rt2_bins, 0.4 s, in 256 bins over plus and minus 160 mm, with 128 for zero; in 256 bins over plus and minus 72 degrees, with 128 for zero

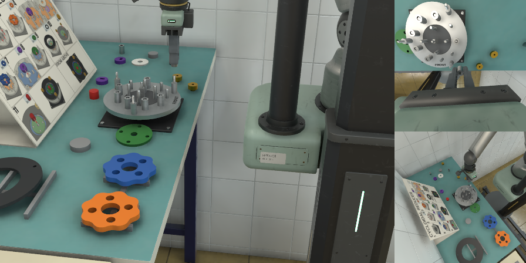R 192 406 119, 1 0 -100, 100 9 1, 14. Camera -1028 182 614, 86 12 -49, 14 -99 1

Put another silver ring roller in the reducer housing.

0 86 133 117 128 128 151 255
